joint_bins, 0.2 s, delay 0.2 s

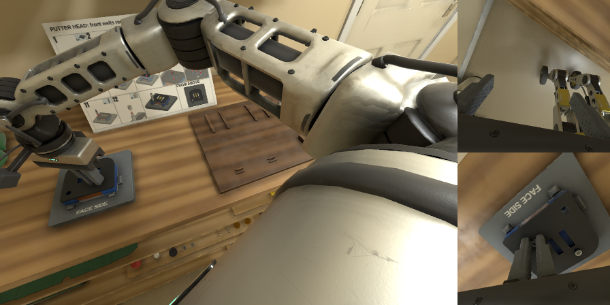R joints 94 5 -108 73 -80 75 -64, 477 19 54, 0 0 -100, 76 66 0, 9. L joints 103 83 -79 124 -74 109 -140, 310 342 224, 0 0 -100, -7 -100 0, 110. Torso joints 414. Base. Head -44 51. Camera 95 -53 432, 46 -43 -78, -69 -72 0

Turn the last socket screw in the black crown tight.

130 127 125 127 131 126 212 0 128 128 128 128 128 128 128 255 128 128 128 128 128 128
